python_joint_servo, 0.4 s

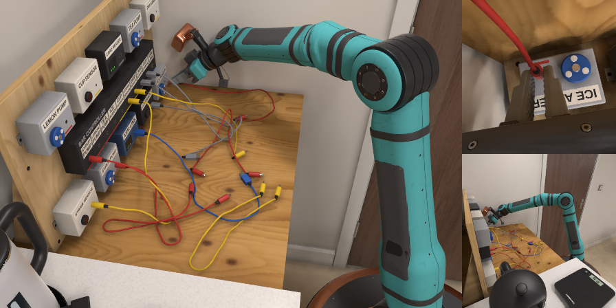R joints 67 16 95 58 43 -81, 518 -744 56, 75 -29 -60, 36 93 0, 12. Camera 555 428 738, -13 -75 -65, -98 18 -1
arm.servo_j([1.166, 0.281, 1.656, 1.010, 0.743, -1.418])
arm.gripper.move(0.012)

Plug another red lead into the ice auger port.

arm.servo_j([1.164, 0.285, 1.649, 1.009, 0.742, -1.414])
arm.gripper.move(0.001)
